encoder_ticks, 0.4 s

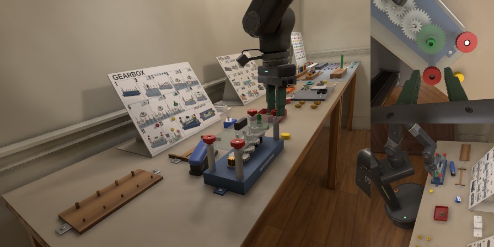R joints 44 30 110 0 40 121, 278 -299 117, 0 0 -100, 27 -96 0, 36. Torso joints 471. Base. Camera 437 336 287, 14 -95 -28, -99 -11 -12
2546,2387,3302,2048,2502,3420,36,471,0,0,2048

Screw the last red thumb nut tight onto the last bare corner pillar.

2546,2388,3301,2048,2502,2788,36,471,0,0,2048
